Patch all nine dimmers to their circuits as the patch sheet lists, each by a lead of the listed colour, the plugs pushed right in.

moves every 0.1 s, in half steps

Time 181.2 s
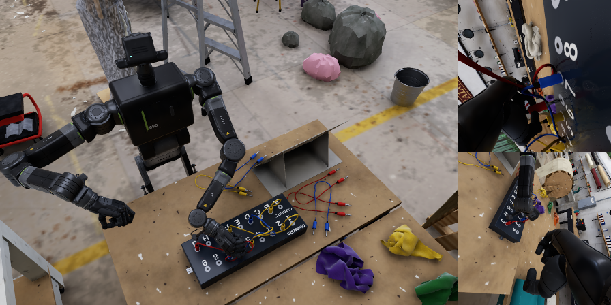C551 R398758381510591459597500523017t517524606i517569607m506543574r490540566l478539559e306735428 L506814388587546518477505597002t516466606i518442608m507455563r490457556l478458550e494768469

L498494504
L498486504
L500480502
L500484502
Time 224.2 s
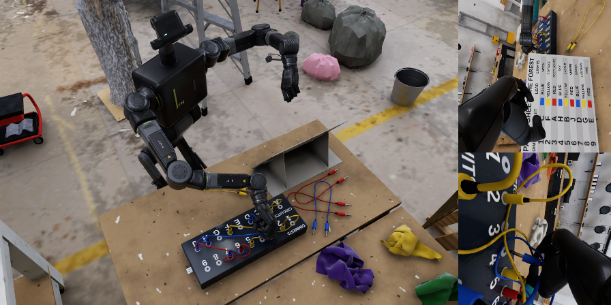C551 R520813394458562433585500447003t517534606i518558608m506545563r490543556l478541551e442762436 L562758537539590483539501592016t517475606i517431608m507456574r490460566l479461559e532738636

R496516500
R496510500
R496510500
R498506500
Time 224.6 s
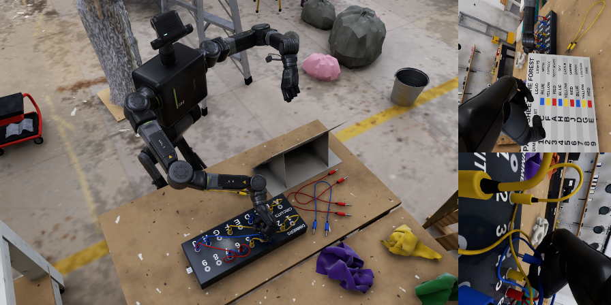C551 R519816394458562433585500447003t517534606i518558608m506545563r490543556l478541551e443763437 L562758537539590483539501592016t517475606i517431608m507456574r490460566l479461559e532738636

R500506504
R503502508
R503500510
R503500508
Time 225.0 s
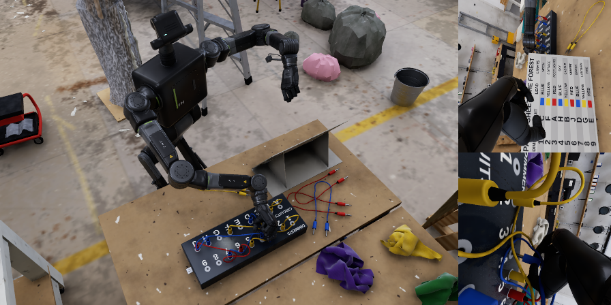C551 R520816396458561433585500447003t517534606i518558608m506545563r490543556l478541551e443764438 L562758537539590483539501592016t517475606i517431608m507456574r490460566l479461559e532738636

hold
hold
hold
R501508506504500498500
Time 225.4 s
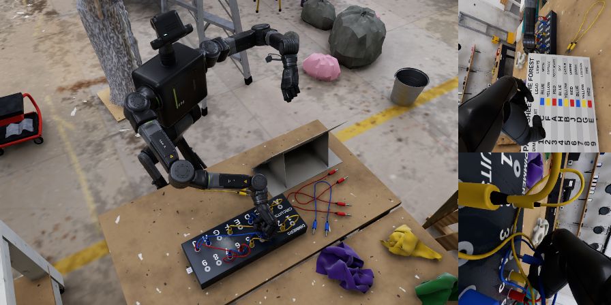C551 R520816396458562433585500447003t517534606i518558608m506545563r490543556l478541551e444764438 L562758537539590483539501592016t517475606i517431608m507456574r490460566l479461559e532738636

R503518512508500495500
R501530512511500493500
R497540506511500493500
R494542501
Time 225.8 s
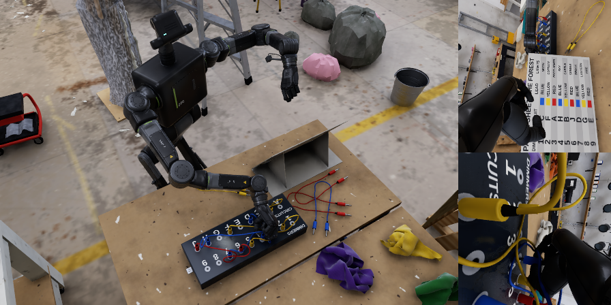C551 R522820398462567437585499447003t515534606i518559609m506545563r490543556l478541551e444765439 L562758538539590482539501592016t517475606i517431608m507456574r490460566l479461559e532738636

R494544501
R496538498
hold
hold
hold
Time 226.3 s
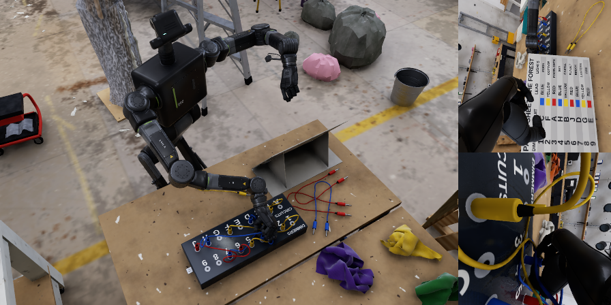C551 R521823398462568437585498447003t515534606i518559609m506545563r489543556l478541551e444767440 L562758538539590482539501592016t517475606i517431608m507456574r490460566l479461559e532738636

R496526498
R496532498
hold
hold
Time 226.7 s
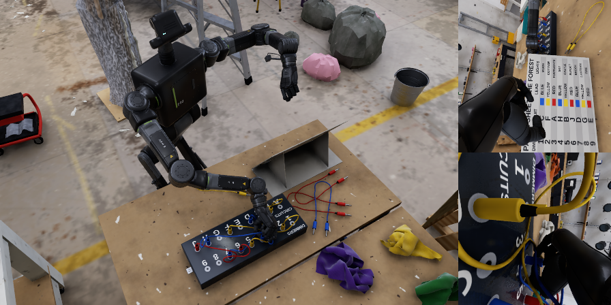C551 R521823398462568437585498447003t514534605i518559609m506545563r489543556l478541551e444767441 L561758538539590482539501592016t517475606i517431608m507456574r490460566l479461559e532738636

hold
R498518498i504481488e502496500
R498506500t505511495i503487492m500499502r500499502l500500501
R498500500t504500499i501500497m500500506r501498506l501498506
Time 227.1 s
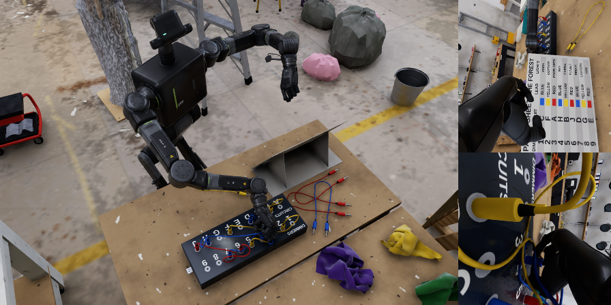C551 R521823398462568437585499447003t515534606i520559609m506544564r490542557l478541552e444766440 L562758538539590483539501592016t517475606i517431608m507456574r490460566l479461559e532738635

R500494504502500502500t502492501i499509499m500499510l501498505
R508476515t502493500i497510499m500499508l501499506
R517450528500498500500t501491502i497511501m500499505r500500503
R520424536502492500500t501493501i497508500m500500502r499500503l500500502
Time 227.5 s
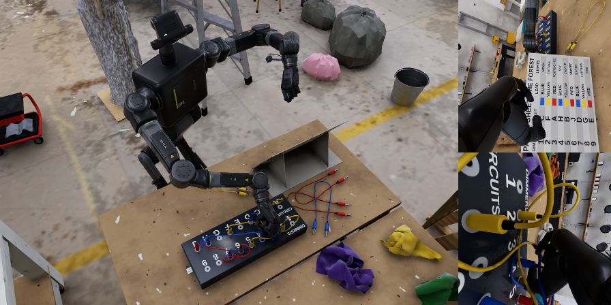C551 R524817402462568437586500448016t517525606i517570608m506543574r490541563l479539558e445764439 L562758537539590483539501592016t517475606i517431608m507456574r490460566l479461559e532738636

R516408535504484498500l500500502
R505398526508480495500t500497500i500499500r500500502
R488402519512480495500t499501500i500497500r500500502e461456456
R456414507515482494500t499502500
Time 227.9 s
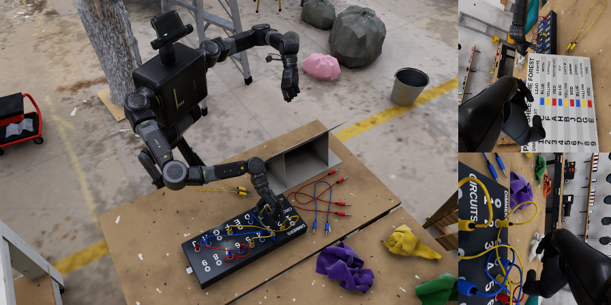C551 R525798407473573437592500460020t517522607i517570608m506544574r490541565l478539560e440757432 L562758537539590483539501592016t517475606i517431608m507456574r490460566l479461559e532738636

R427430498521484492500t500503500i500498500
R406452488527488491500
R400464484531490489500
R402472484533494490500
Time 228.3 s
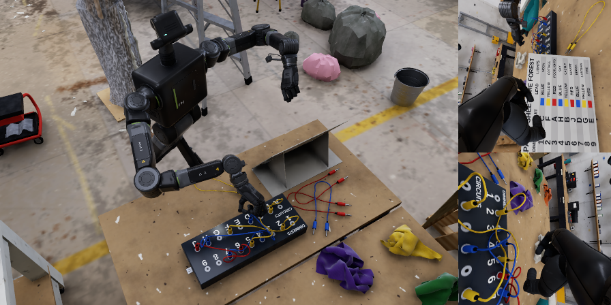C551 R507789406484585450595499469017t517525607i517569608m506544574r490541566l478539560e418753422 L562758537539590483539501592016t517475606i517431608m507456574r490460566l479461559e532738636

R412478485529498491500
R443486490519500494500
hold
hold
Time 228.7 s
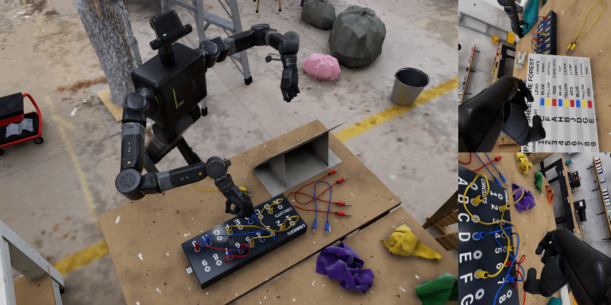C551 R498787405487590459595500469017t517525607i517569608m506544574r490541566l478539560e404751419 L562758537539590483539501592016t517475606i517431608m507456574r490460566l479461559e532738636

R500498500
hold
hold
hold
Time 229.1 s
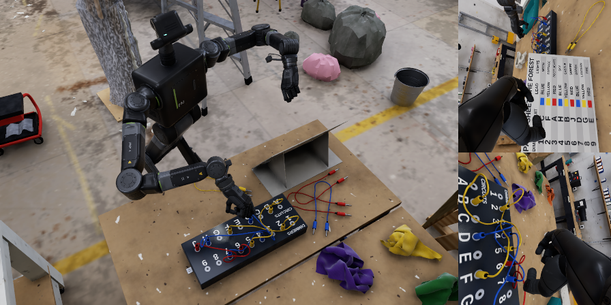C551 R498787405487590459595500469017t517525607i517569608m506544574r490541566l478539560e404751419 L562758537539590483539501592016t517475606i517431608m507456574r490460566l479461559e532738636

R494498499
hold
R496498500
hold
hold
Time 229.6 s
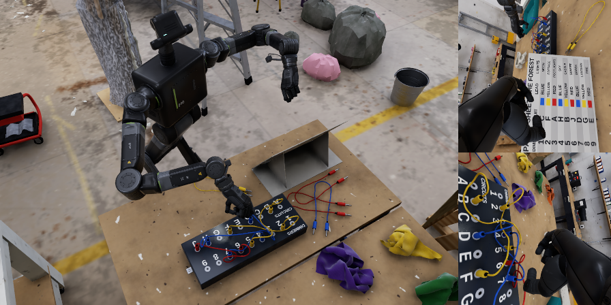C551 R498787405487590459595500469017t517525607i517569608m506544574r490541566l478539560e404751419 L562758537539590483539501592016t517475606i517431608m507456574r490460566l479461559e532738636

B499503496
B498512486
B497524470
B495536455
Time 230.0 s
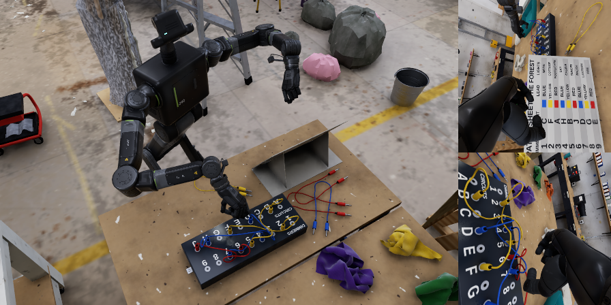C551 R492788405485591461593500463017t517525607i517569608m506544574r490541566l478539560e401751424 L564758534538590481545500589016t517475606i517431608m507456574r490460566l479461559e538738636

B494547443
B494554434
B494557431
B494557430
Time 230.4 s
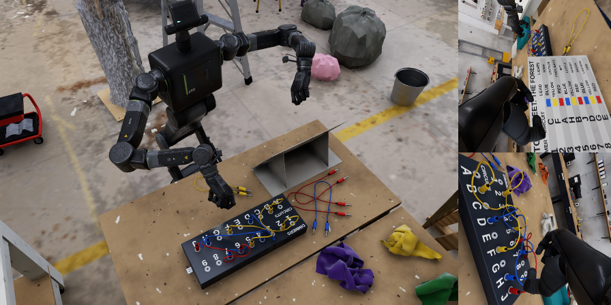C551 R478787417477590464584500447017t517525607i517569608m506544574r490541566l478539560e391751450 L573758530534590473561501579016t517475606i517431608m507456574r490460566l479461559e565738633

B494554433
B495546442
B496537453
B497526468
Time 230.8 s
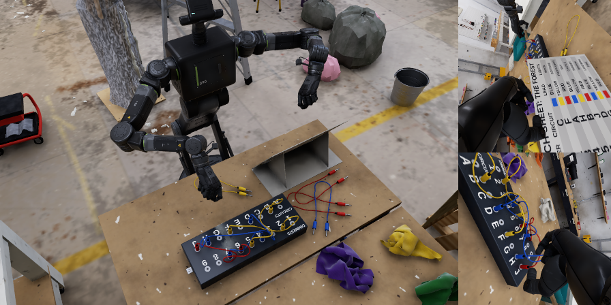C551 R467787427472590468575500434017t517525607i517569608m506544574r490541566l478539560e386751475 L580758522529590468573501568016t517475606i517431608m507456574r490460566l479461559e589738624

B498513484
hold
hold
hold
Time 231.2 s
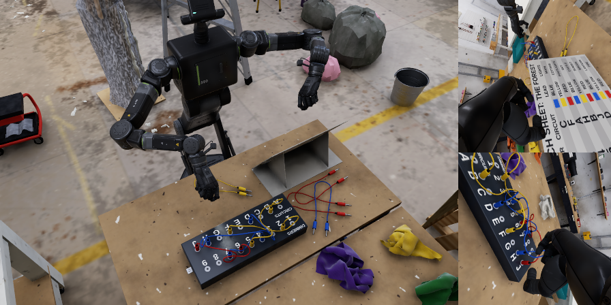C551 R465787427471591469574500432017t517525607i517569608m506544574r490541566l478539560e386751480 L579758521529590468574500567016t517475606i517431608m507456574r490460566l479461559e593738622

hold
hold
hold
hold
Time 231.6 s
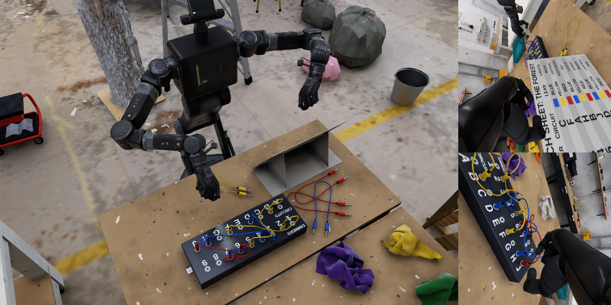C551 R466787427471590469574500432017t517525607i517569608m506544574r490541566l478539560e386751479 L580758521528590468574501567016t517475606i517431608m507456574r490460566l479461559e593738623

hold
hold
R510508519503512490500
R524516536504522479500
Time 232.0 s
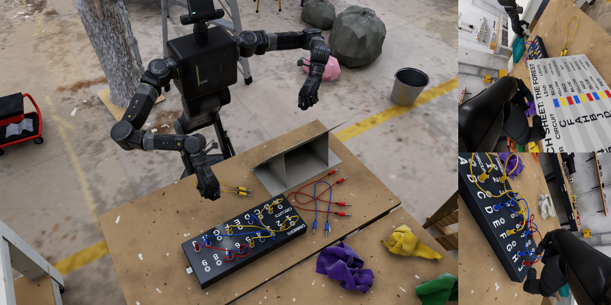C551 R468788429474592471570498429017t517525607i517569608m506544574r490541566l478539560e386751479 L579758521528590468574501567016t517475606i517431608m507456574r490460566l479461559e593738623

R533522547505528475500
R531522547505528475500
R531524547505528473500
R531524547505528473500
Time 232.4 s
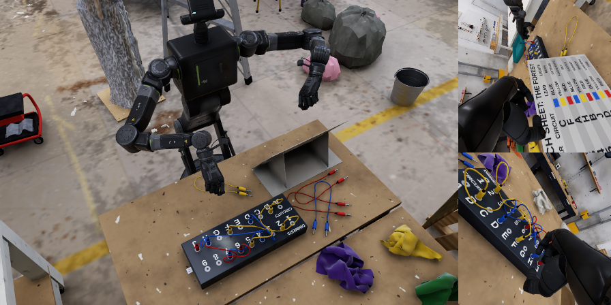C551 R475793439486597479554489416017t517525607i517569608m506544574r490541566l478539560e389758480 L580758521528590468574501567016t517475606i517431608m507456574r490460566l479461559e593738623

R531524547507528473500
R531522545507530475500
R531522547507530475500
R531522547505528475500e525534509
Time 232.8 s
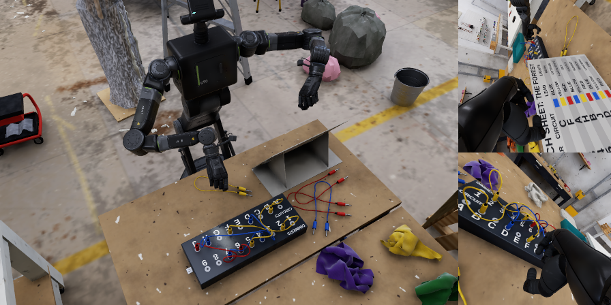C551 R482798449500599485533486407017t517525607i517569608m506544574r490541566l478539560e394766482 L580758521528590468574501567016t517475606i517431608m507456574r490460566l479461559e593738623

R531524547505528473500
R529524545505528473500
R529524547505528473500
R529524545505528475500
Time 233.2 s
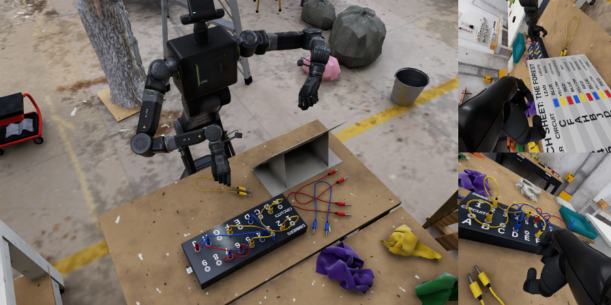C551 R489803458516598487511485402017t517525607i517569608m506544574r490541566l478539560e400774485 L580758521528590468574501567016t517475606i517431608m507456574r490460566l479461559e593738623

R531526545507528475500
R531528545507528475500
R529532543505530473500e531542527
R524536540505530473500e525542531
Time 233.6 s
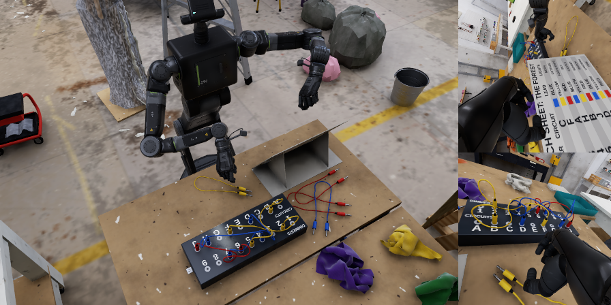C551 R496809467531594486488490401017t517525607i517569608m506544574r490541566l478539560e406783491 L580758521528590468574501567016t517475606i517431608m507456574r490460566l479461559e593738623

R518544532505528475500e518544536
R515552527505528475500e512544541
R510560517505528475500
R505566512506524477500
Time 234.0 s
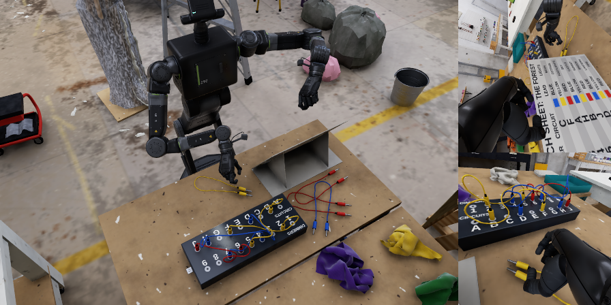C551 R500821471543588483468498405017t517525607i517569608m506544574r490541566l478539560e409792499 L580758521528590468574501567016t517475606i517431608m507456574r490460566l479461559e593738623

R500578504504516485500
R498582502501506494500e493522527
R498556500e495510513
R498522500
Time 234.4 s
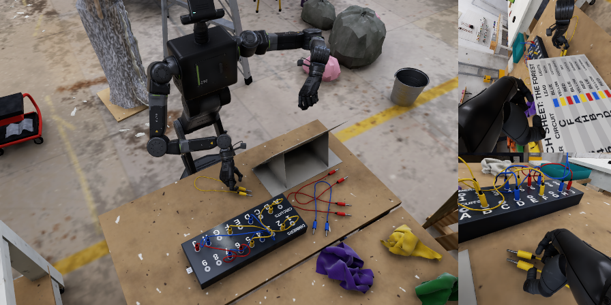C551 R500834472547587482464500407017t517525607i517569608m506544574r490541566l478539560e408796504 L580758521528590468574501567016t517475606i517431608m507456574r490460566l479461559e593738623

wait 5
R498498498
hold
R500498498
hold
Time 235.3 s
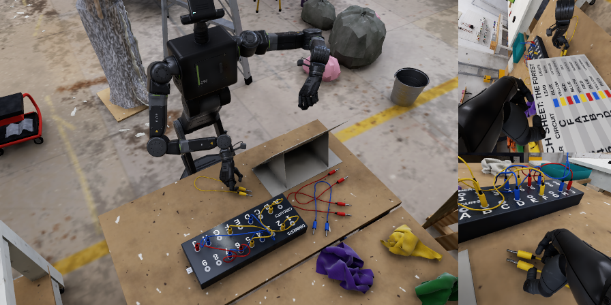C551 R500834471546587482464500407017t517525607i517569608m506544574r490541566l478539560e408796504 L580758521528590468574501567016t517475606i517431608m507456574r490460566l479461559e593738623

hold
hold
R505516506
R513532511
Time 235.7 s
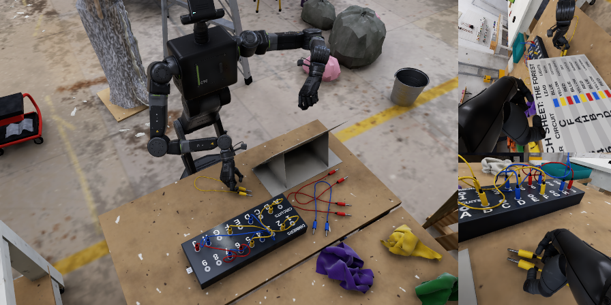C551 R501836472546587482464500407017t517525607i517569608m506544574r490541566l478539560e408797505 L579758521528590468574501567016t517475606i517431608m507456574r490460566l479461559e593738623

R511536509500502500500
R504526504
R501514508
R504506516
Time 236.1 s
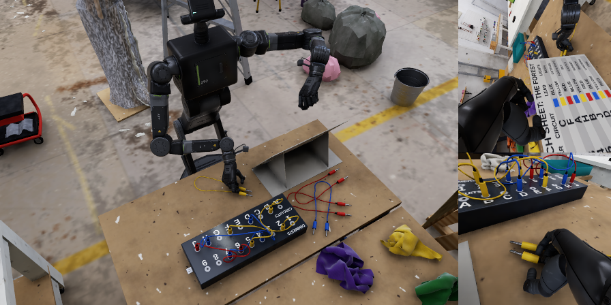C551 R503841474546587482463500407017t517525607i517569608m506544574r490541566l478539560e411799507 L580758521528590468574501567016t517475606i517431608m507456574r490460566l479461559e593738623

R508504519500510498500
R510504519500520500500e538512516
R510506517500518500500
R507506509
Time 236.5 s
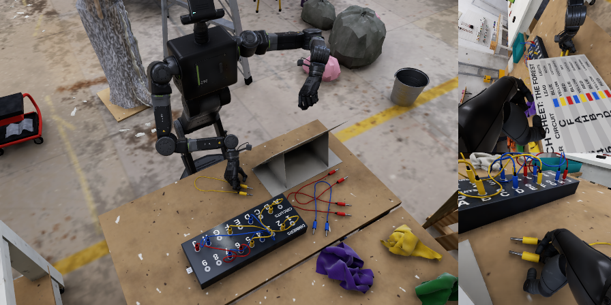C551 R505842477544586477454500411017t517525607i517569608m506544574r490541566l478539560e416801510 L580758521528590468574501567016t517475606i517431608m507456574r490460566l479461559e593738623

R500504498
R497500490
hold
hold
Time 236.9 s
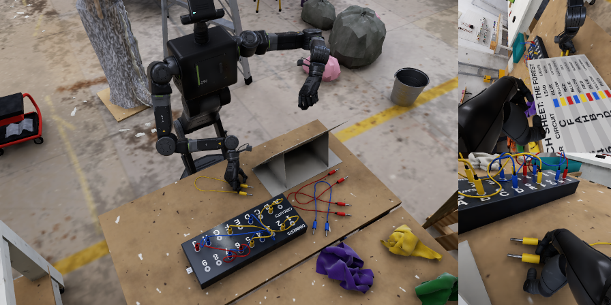C551 R505842476544587477454500411017t517525607i517569608m506544574r490541566l478539560e416801510 L579758521528590468574501567016t517475606i517431608m507456574r490460566l479461559e593738623

hold
Rl501499499
hold
hold
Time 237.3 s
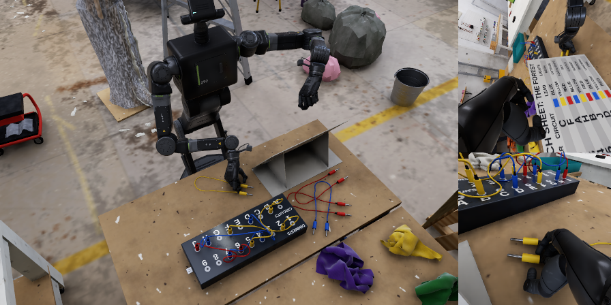C551 R505842476544587477454500411016t517525607i517569608m506544574r490541566l479539559e416801510 L580758521528590468574501567016t517475606i517431608m507456574r490460566l479461559e593738623

Rt500503500i500496500
Rt500505500i500495500
Ri500495500l500501500
Ri500495500
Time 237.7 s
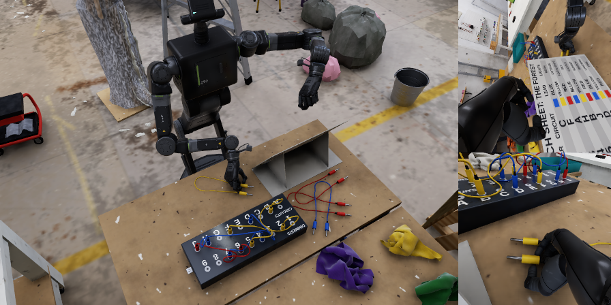C551 R505842476544587477454500411010t517529607i518564608m506544574r490541566l479539559e416801510 L580758521528590468574501567016t517475606i517431608m507456574r490460566l479461559e593738623

Rt500502500i500495500
Ri500501500
Rt500503500i500502500
Rt500503500
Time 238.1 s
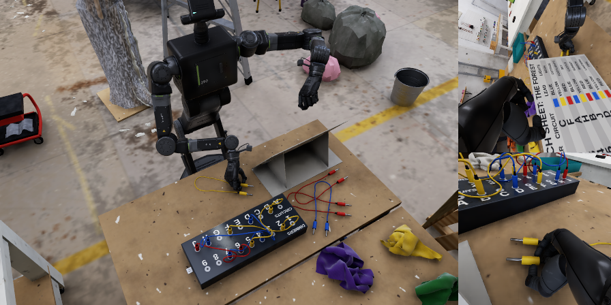C551 R505842476544587477454500411007t517532607i518564608m506544574r490541566l479539559e416801510 L580758521528590468574501567016t517475606i517431608m507456574r490460566l479461559e593738623

Rt500504500
hold
Rt500501499i500499499
Rt501505496i501492496m500500498r500500499l500500499
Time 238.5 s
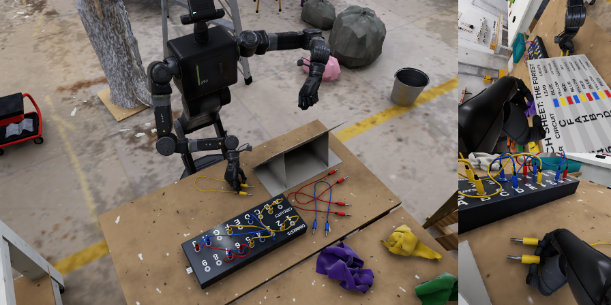C551 R505842476544587477454500411004t517534607i518564608m506544574r490541566l479539559e416801510 L580758521528590468574501567016t517475606i517431608m507456574r490460566l479461559e593738623

Rt502511493i503486493m500500497r500500497l500500497
Rt502515491i503484492m500500497
Rt502516491m500500497r500500497l501501497
Ri502486493m500500497r500500497
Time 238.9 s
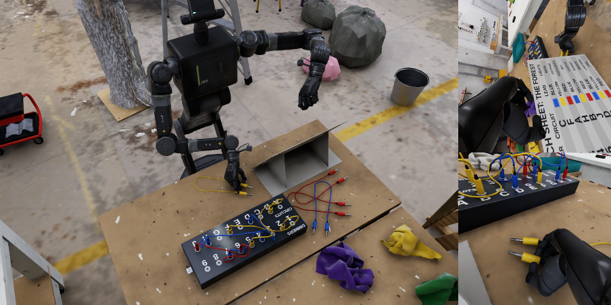C551 R505842476544587477454500411001t519536606i518560606m506544570r490541562l479540556e416801510 L580758521528590468574501567016t517475606i517431608m507456574r490460566l479461559e593738623

R498496500m500500497l501501498
Rm500500497r500500497l500500498
Rm500500497l500500498
R498498498
Rm500500497r500501498l500501498
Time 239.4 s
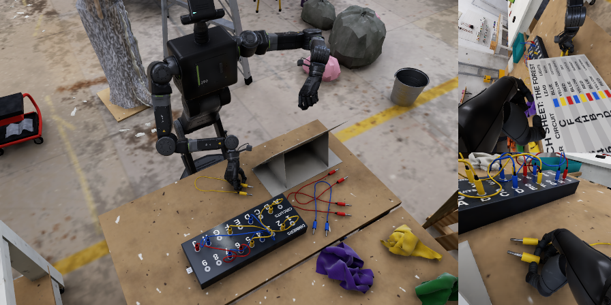C551 R505842476544587477454500411001t519536606i519561607m506544566r490541559l479540553e416801510 L580758521528590468574501567016t517475606i517431608m507456574r490460566l479461559e593738623

hold
hold
R498470500500496500500m500501499r500501498l500501499
R498440500500492500500
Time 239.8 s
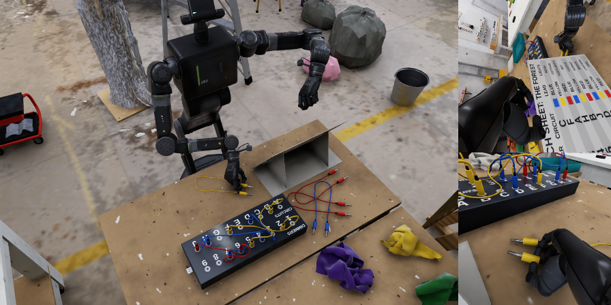C551 R505841476545587477455500411001t519536606i519561607m507544564r490542557l478542551e416801510 L580758521528590468574501567016t517475606i517431608m507456574r490460566l479461559e593738623

R496406498500482500500e484476463
R494390501498472502500e475464452
R490378501496464500500e468456447
R488378501496460500500e464454449
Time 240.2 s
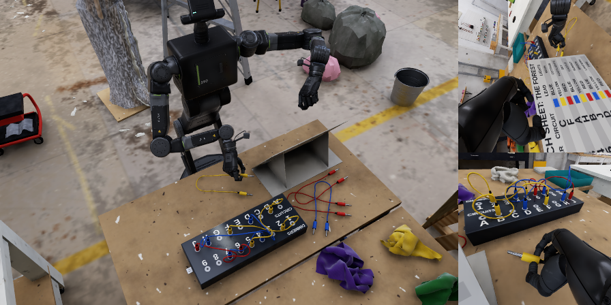C551 R504820476547587484471498404002t519536606i519561607m506545563r490542556l478542551e411794501 L580758521528590468574501567016t517475606i517431608m507456574r490460566l479461559e593738623

R482384502496460500500e461452452
R480388504494460499500e459450454
R476394505494460499500e455448458
R476396505492460499500e454444461
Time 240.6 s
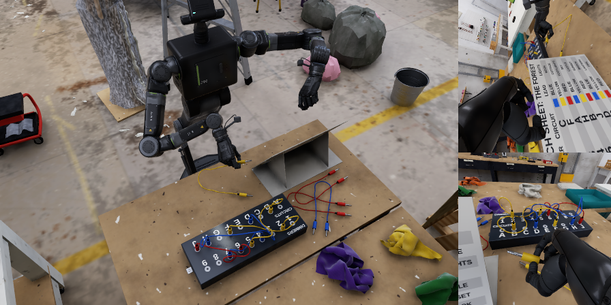C551 R501797477551586495499494400002t519536606i519561607m506545563r490542556l478542551e403784492 L580758521528590468574501567016t517475606i517431608m507456574r490460566l479461559e593738623

R476400505492460499500
R475400507492460497500
R472402505492460497500
R472400505492460497500
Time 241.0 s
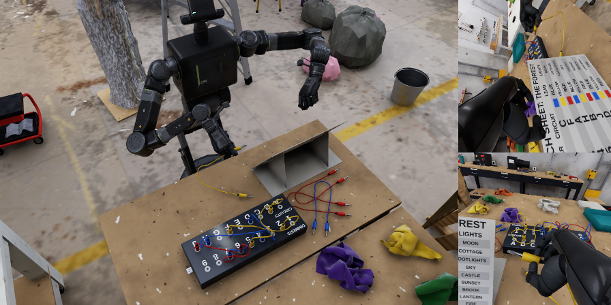C551 R496777479552585503526488404002t519536606i519561607m506545563r490542556l478542551e394773486 L580758521528590468574501567016t517475606i517431608m507456574r490460566l479461559e593738623

R472398505492460499500
R473398507490462499500
R471394507490462497500e460432486
R471388507488462497500
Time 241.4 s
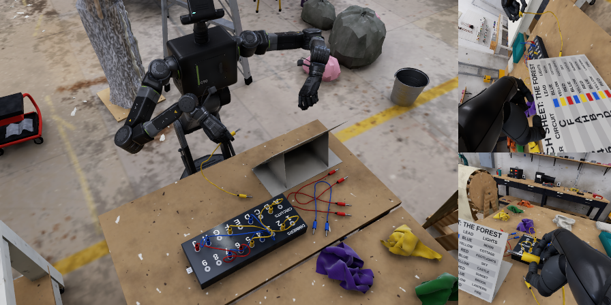C551 R491757480550586511551481416002t519536606i519561607m506545563r490542556l478542551e386760482 L580758521528590468574501567016t517475606i517431608m507456574r490460566l479461559e593738623

R471384507486462499500
R473384507486464499500
R477392507486470501500
R481408506488478501500
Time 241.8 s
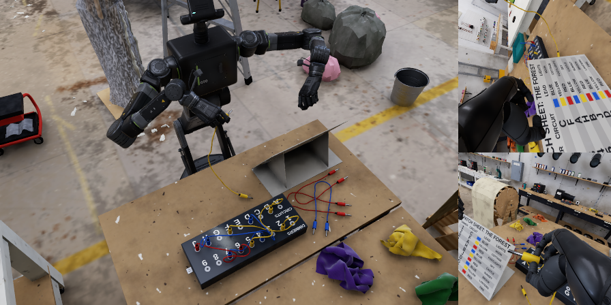C551 R485734482547587514569474433002t519536606i519561607m506545563r490542556l478542551e384747480 L579758521528590468574501567016t517475606i517431608m507456574r490460566l479461559e593738623

R485424506488484501500
R488440503490488503500
R490450501492490503500
R492456501492492503500
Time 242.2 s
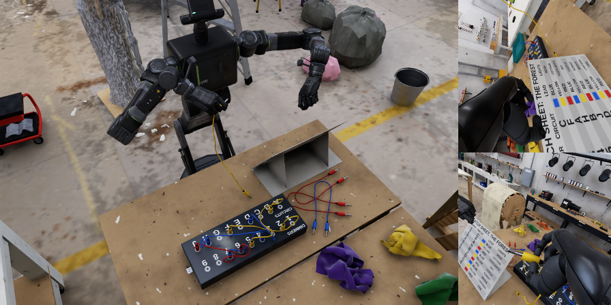C551 R483721482544589512576470442002t519536606i519561607m506545563r490542556l478542551e387740477 L579758521528590468574501567016t517475606i517431608m507456574r490460566l479461559e593738623

R492458503492494501500
R492458503492496503500
R492458503492496503500
R494458503492496503500
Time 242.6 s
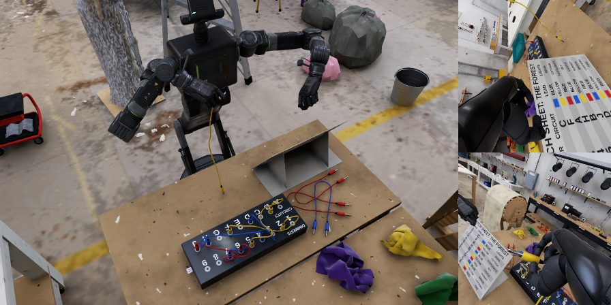C551 R482713483542590509578469446002t519536606i519561607m506545563r490542556l478542551e390735476 L579758521528590468574501567016t517475606i517431608m507456574r490460566l479461559e593738623

R494458503492496503500
R494460501492496503500
R492472497490498503500
R491492493490498505500
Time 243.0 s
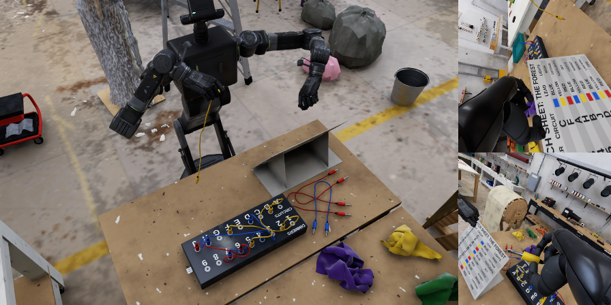C551 R481706482540591505580467450002t519536606i519561607m506545563r490542556l478542551e393729475 L580758521528590468574501567016t517475606i517431608m507456574r490460566l479461559e593738623

R491524491487498507500
R493556487485500510500
R495588474479502514500
R496606458474504519500
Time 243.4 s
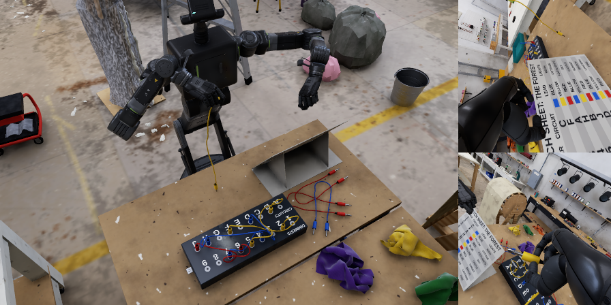C551 R480716479534594495582468454002t519536606i519561607m506545563r490542556l478542551e389733476 L579758521528590468574501567016t517475606i517431608m507456574r490460566l479461559e593738623

R496610442472508523500
R497606430472512525500
R496598420475516529500
R497594416479518530500
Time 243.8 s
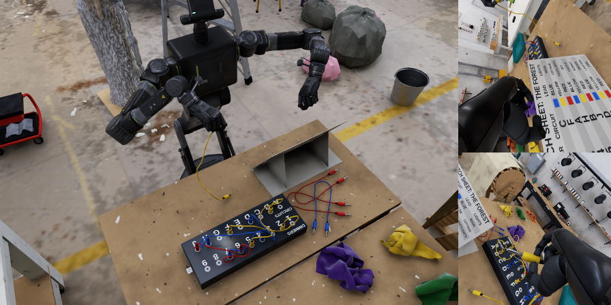C551 R478738464516596476584474453002t519536606i519561607m506545563r490542556l478542551e385741478 L579758521528590468574501567016t517475606i517431608m507456574r490460566l479461559e593738623

R497588412481520530500
R496588408483522530500
R496588402485524530500
R495590396487524530500
